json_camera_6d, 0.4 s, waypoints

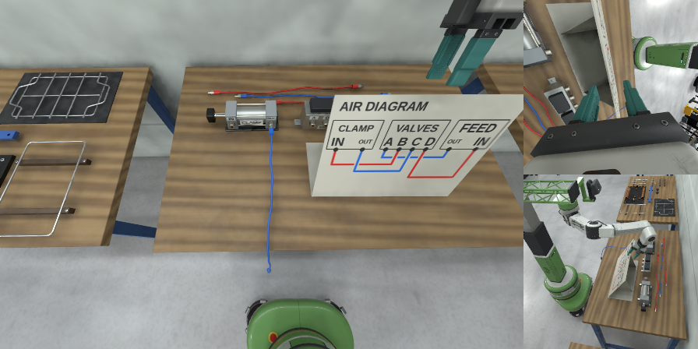R 363 -194 371, 0 78 63, 0 63 -78, 45. Base. Head 0 69. Camera 1432, 0 -36 -93
{"arm": {"position": [0.363, -0.194, 0.371], "rotation": [1.000, 0.000, 0.000, 0.000, 0.630, -0.776], "gripper": 0.045}, "base": [0.000, 0.000, 0.000], "head": [0.000, 1.201]}

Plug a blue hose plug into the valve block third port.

{"arm": {"position": [0.363, -0.173, 0.388], "rotation": [1.000, -0.008, 0.004, 0.008, 0.630, -0.777], "gripper": 0.036}, "base": [0.000, 0.000, 0.000], "head": [0.000, 1.201]}
